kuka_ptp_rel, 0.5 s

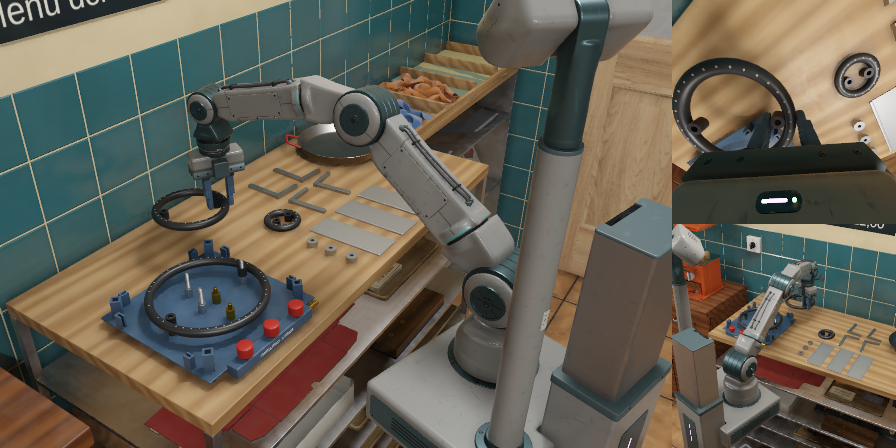R joints -9 46 15 58 -12 77 38, 680 179 114, 0 0 -100, -27 -96 1, 35. Torso joints 456. Base. Camera -450 825 845, 64 -56 -53, -65 -76 0

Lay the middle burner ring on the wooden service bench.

PTP_REL {A1 0.15, A2 5.30, A3 -8.56, A4 -7.11, A5 6.01, A6 0.76, A7 30.48}
GRIP(0.0)
